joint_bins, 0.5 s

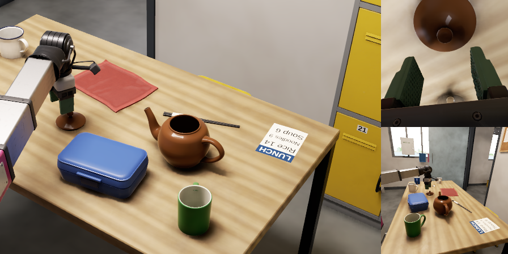R joints -112 97 136 140 1 -97 46, -362 754 78, -1 -1 -100, 91 -41 0, 58. Camera 706 -290 1115, -42 68 -61, 84 55 4

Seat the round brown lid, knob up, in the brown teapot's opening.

132 120 130 130 126 138 123 157
